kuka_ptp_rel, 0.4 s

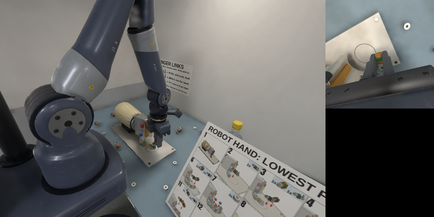R joints -3 42 119 1 19 12, 366 16 71, 0 0 -100, -17 -98 0, 15. Torso joints 577. Base. Camera 37 -369 500, 60 66 -46, 75 -66 3

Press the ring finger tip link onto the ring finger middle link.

PTP_REL {A1 0.09, A2 2.03, A3 -0.21, A4 0.09, A5 -1.82, A6 -0.18}
GRIP(0.0)
